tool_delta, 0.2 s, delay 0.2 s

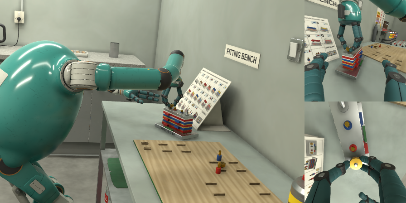R 145 453 1839, 0 100 0, -88 0 -47, 22, tips 0 -20 145, 12 19 146, -12 19 146. L 32 454 1877, 84 9 -53, -54 0 -84, 126, tips 0 75 145, 12 -74 147, -12 -74 147. Base. Camera 583, 3 24 97, 99 -11 0

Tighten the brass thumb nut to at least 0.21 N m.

R501500500500499598486t500507497i500495499m500494499 L500500500 B500500500
